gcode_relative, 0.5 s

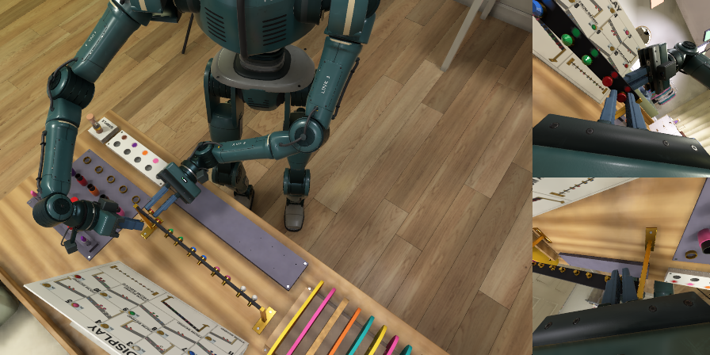R 493 -232 118, -26 54 -80, -43 -81 -40, 6. L 446 -205 114, 88 -48 0, -39 -71 59, 16. Base. Camera 808 174 1037, -47 -10 -88, -16 99 -3

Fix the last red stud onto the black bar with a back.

T1 G91 G1 X-5.5 Y3.1 Z0.1 A0.0 B0.0 C0.0 S6.3
T2 G91 G1 X7.7 Y-3.7 Z0.1 A0.0 B0.0 C0.0 S0.0
